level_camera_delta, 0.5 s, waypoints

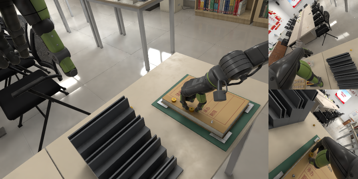R 123 519 447, 0 100 1, -89 0 46, 10, tips 16 29 124, 16 63 126, 6 45 70, -10 41 62, -21 40 56. L -151 117 218, 0 100 0, 84 0 -54, 96, tips 15 12 123, 21 -106 124, 4 -106 125, -13 -107 122, -28 -104 102. Camera 567, -11 66 74, 99 16 0

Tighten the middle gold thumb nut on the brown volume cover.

R500500500500500500490t493515499i508486497m500500499r500500500l500501500 L500500500500500500500
